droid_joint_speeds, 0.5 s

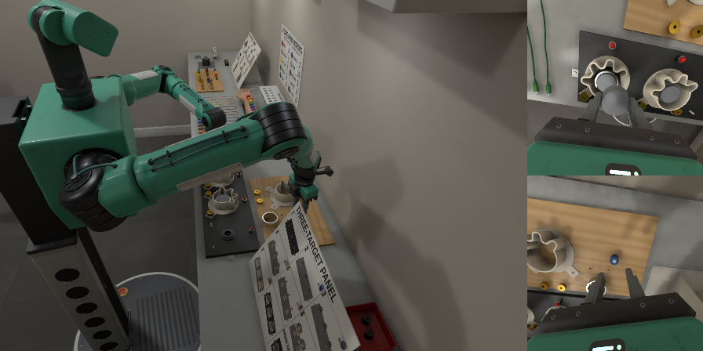R joints 111 9 -145 84 -53 46 -140, 644 -108 103, 0 0 -100, 15 -99 0, 38. L joints 67 58 -86 128 71 -86 61, 429 239 101, 0 0 -100, -15 -99 0, 49. Torso joints 687. Base. Camera 215 -825 900, 29 73 -62, 94 -34 3

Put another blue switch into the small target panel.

[-0.14, 0.03, 0.07, -0.05, -0.16, 0.01, 0.07, 0.65, -0.01, 0.00, -0.01, -0.01, -0.01, 0.01, 0.00, 0.64, 0.006, 0.000, 0.000, 0.000]
